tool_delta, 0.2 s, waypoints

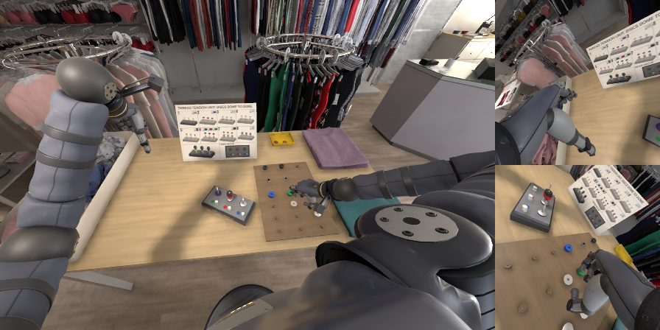R 219 610 354, -1 100 1, -64 -2 77, 21, tips 17 22 107, 17 72 108, 6 43 74, -10 40 66, -22 39 59. L -305 308 391, 0 100 0, 47 0 -88, 96, tips 15 12 123, 21 -106 124, 4 -106 125, -13 -107 122, -28 -104 102. Base. Camera 685, 0 74 67, 100 0 0

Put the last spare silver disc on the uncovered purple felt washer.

R477467506499500495501t500500500i500500500m500500500r500500500l500500500 L500500500 B500500500
